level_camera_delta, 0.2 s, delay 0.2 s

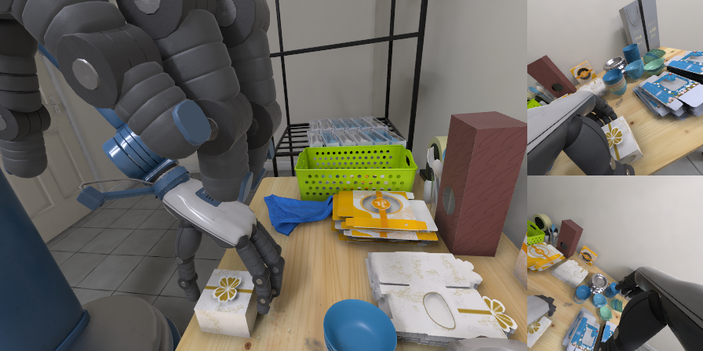R -93 39 153, 0 100 0, 97 0 -22, 136, tips 21 -15 175, 30 148 177, 6 149 178, -18 150 173, -40 147 146. L -106 346 313, -4 99 -17, -98 0 22, 103, tips 21 -4 176, 30 -129 178, 6 -129 178, -18 -129 173, -39 -132 153. Camera 1145, -5 41 91, 99 13 0

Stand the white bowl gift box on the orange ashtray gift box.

R500500500500500500500t500500500m500500500 L499510500500500500501t500500500i500500500r500500500l500500500
